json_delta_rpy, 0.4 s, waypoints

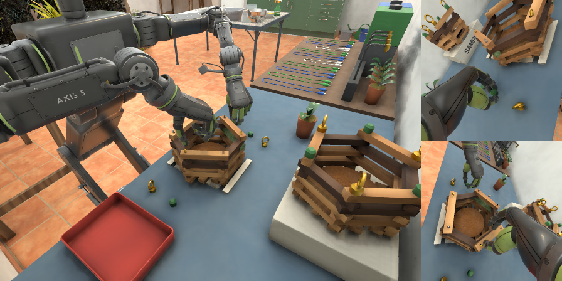R 475 -47 150, 0 -1 -100, 49 87 -1, 35, tips 15 22 125, 24 71 125, 6 71 125, -10 40 66, -21 39 60. L 441 218 40, -1 -1 -100, -78 63 0, 10, tips 15 -34 124, 24 -59 126, 6 -58 125, -10 -42 56, -22 -41 51. Base. Camera 758 -377 482, -46 64 -62, 83 56 -3

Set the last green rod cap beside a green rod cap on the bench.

{"right": {"position": {"x": 0.1, "y": -0.2, "z": 0.0}, "grip": 0.37, "thumb": {"thumb_x": -0.2, "thumb_y": 0.1, "thumb_z": 0.0}, "index": {"index_x": 0.0, "index_y": 0.0, "index_z": 0.5}, "middle": {"middle_x": 0.0, "middle_y": 0.2, "middle_z": 0.1}, "ring": {"ring_x": -0.1, "ring_y": 0.1, "ring_z": 0.0}, "little": {"little_x": -0.4, "little_y": -0.8, "little_z": -0.7}}, "left": {"position": {"x": -0.3, "y": -0.3, "z": -15.4}, "rotation": {"roll": 0.0, "pitch": -0.2, "yaw": 0.0}, "grip": 0.00, "thumb": {"thumb_x": 1.0, "thumb_y": -8.4, "thumb_z": -2.5}, "index": {"index_x": -1.3, "index_y": 5.4, "index_z": -1.2}, "middle": {"middle_x": -0.2, "middle_y": 3.9, "middle_z": -1.1}, "ring": {"ring_x": -0.2, "ring_y": -0.3, "ring_z": -0.3}, "little": {"little_x": 0.4, "little_y": 0.0, "little_z": -0.1}}}
